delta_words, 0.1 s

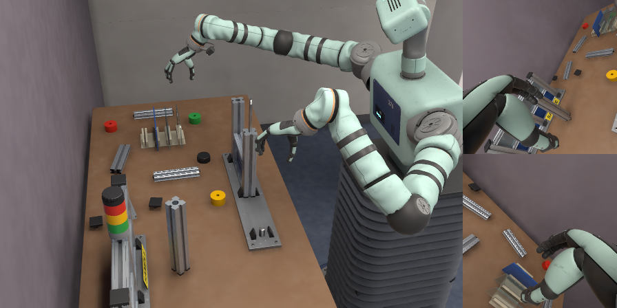R -172 831 1615, 0 100 -1, -99 0 -15, 58, tips 6 5 104, 18 75 106, 3 76 106. L 111 750 1058, -13 99 3, 95 13 -28, 59, tips 6 -4 104, 18 -75 105, 3 -76 105. Base. Camera 1142, 0 58 81, 100 0 0

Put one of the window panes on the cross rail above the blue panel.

R left 6 down 1 away 7 tipaway 0 open 1t500500500i501501500m499500500 L right 0 tipaway 0 open 1i500499500m500500500
